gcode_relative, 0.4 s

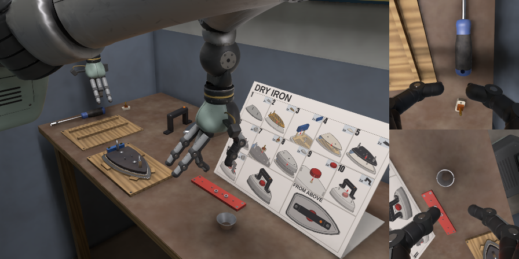R 381 -309 178, 0 0 -100, -90 43 0, 36, tips 0 -28 145, 23 102 130, 0 26 146, -23 102 129. L 558 494 92, 0 -1 -100, 29 96 -1, 25, tips 0 23 129, 23 -101 131, 0 -20 130, -23 -99 133. Base. Camera -95 -703 550, 65 63 -43, 69 -72 -1

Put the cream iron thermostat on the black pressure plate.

T1 G91 G1 X0.8 Y-0.1 Z-0.4 A0.0 B0.0 C0.0 S36.5
T2 G91 G1 X1.0 Y0.0 Z-0.3 A0.0 B0.2 C0.0 S24.5
T2 M100 (index) 0.0 -1.3 -1.4
T2 M100 (ring) 0.0 2.1 1.8
M100 (base) 59.2 6.4 -5.5
